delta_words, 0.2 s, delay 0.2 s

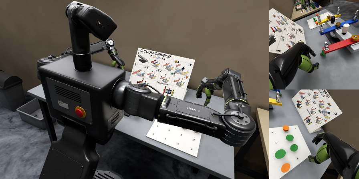R 402 510 744, 0 100 0, -15 0 99, 54, tips 15 12 124, 24 81 125, 7 82 125, -10 40 66, -22 39 59. L -94 557 1080, -14 95 -29, -93 -3 38, 16, tips 15 -25 124, 16 -68 125, 6 -44 73, -10 -40 66, -21 -39 59. Base. Camera 660, 3 53 85, 100 -6 0

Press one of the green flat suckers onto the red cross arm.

R right 3 down 1 near 3 tipaway 0 open 1t500500500i500500500m500500500r500500500l500500499 L right 43 down 47 near 35 tipnear 2 cw 7 tipright 1 open 3t500501500i500497500m500500501r500500501l500500501 B500500500
